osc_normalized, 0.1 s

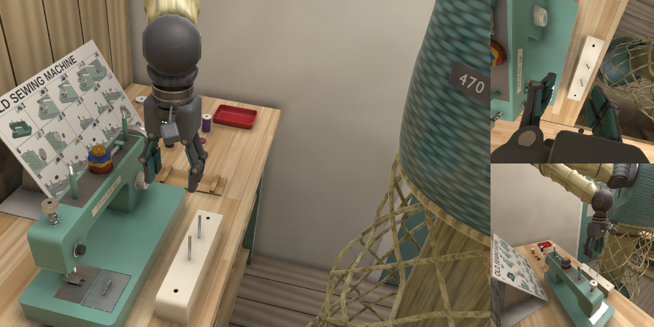R 437 -312 233, 0 0 -100, -77 64 0, 66. Base. Camera 634 266 694, -41 -70 -58, -89 45 9

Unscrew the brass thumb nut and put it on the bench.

[0.056, -0.068, 0.099, -0.003, -0.008, 0.001, -0.09, 0.000, 0.000, 0.000]
